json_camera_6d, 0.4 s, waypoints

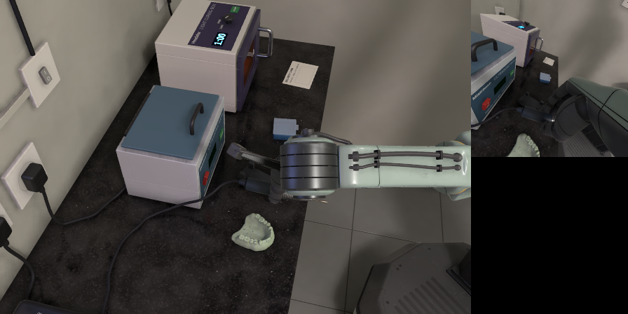R 80 55 843, -22 58 79, 44 -66 61, 19, tips 17 37 149, 31 73 150, 8 76 150, -14 52 67. Camera 732, 0 -68 -74
{"arm": {"position": [0.080, 0.055, 0.843], "rotation": [-0.868, -0.484, 0.111, 0.444, -0.657, 0.609], "gripper": 0.019, "thumb": [0.017, 0.037, 0.149], "index": [0.031, 0.073, 0.150], "middle": [0.008, 0.076, 0.150], "ring": [-0.014, 0.052, 0.067]}}

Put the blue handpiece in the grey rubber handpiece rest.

{"arm": {"position": [0.078, 0.036, 0.866], "rotation": [-0.820, -0.548, 0.167, 0.534, -0.624, 0.571], "gripper": 0.004, "thumb": [0.024, 0.056, 0.142], "index": [0.029, 0.063, 0.146], "middle": [0.008, 0.067, 0.146], "ring": [-0.014, 0.052, 0.067]}}
